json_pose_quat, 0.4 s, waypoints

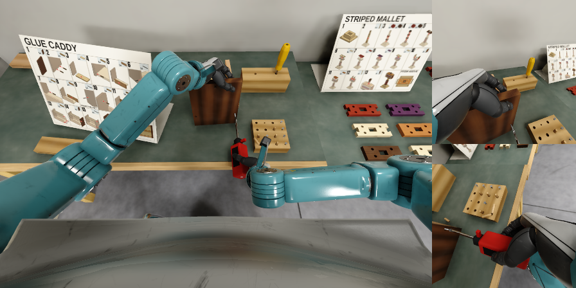R 353 -83 859, 63 54 -56, 5 -74 -67, 36, tips 15 20 124, 20 70 126, 4 71 125. L 535 -47 991, 0 -67 -74, -100 -4 3, 11, tips 15 -35 124, 21 -61 125, 1 -61 125. Base. Head 0 62. Camera 111 0 1410, 47 0 -88, 0 -100 0
{"right": {"position": [0.353, -0.083, 0.859], "rotation": [0.344, -0.878, 0.099, -0.319], "gripper": 0.036, "thumb": [0.015, 0.020, 0.124], "index": [0.020, 0.070, 0.126], "middle": [0.004, 0.071, 0.125]}, "left": {"position": [0.535, -0.047, 0.991], "rotation": [0.259, 0.676, -0.644, 0.247], "gripper": 0.011, "thumb": [0.015, -0.035, 0.124], "index": [0.021, -0.061, 0.125], "middle": [0.001, -0.061, 0.125]}, "base": [0.000, 0.000, 0.000], "head": [-0.001, 1.081]}

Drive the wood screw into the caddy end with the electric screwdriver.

{"right": {"position": [0.354, -0.083, 0.860], "rotation": [0.344, -0.877, 0.100, -0.319], "gripper": 0.021, "thumb": [0.021, 0.052, 0.114], "index": [0.020, 0.049, 0.119], "middle": [0.004, 0.059, 0.121]}, "left": {"position": [0.535, -0.047, 0.981], "rotation": [0.261, 0.678, -0.643, 0.243], "gripper": 0.000, "thumb": [0.021, -0.077, 0.098], "index": [0.019, -0.033, 0.111], "middle": [0.004, -0.044, 0.117]}}
